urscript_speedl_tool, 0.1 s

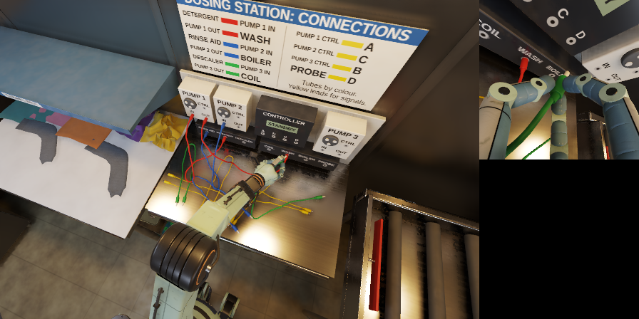R 149 819 439, 63 35 69, 77 -39 -51, 12, tips 0 -14 146, 11 6 145, -12 7 146. Base. Camera 1909, -2 88 48, 100 2 0

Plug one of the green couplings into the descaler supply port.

speedl(in_tool([0.038, -0.207, -0.030, 0.51, 0.16, -0.09]), a=5)
rq_move(255)
set_thumb([0.000, 0.000, 0.000])
set_index([0.000, 0.000, 0.000])
set_middle([0.000, 0.000, 0.000])
set_base([0.000, 0.000, 0.00])
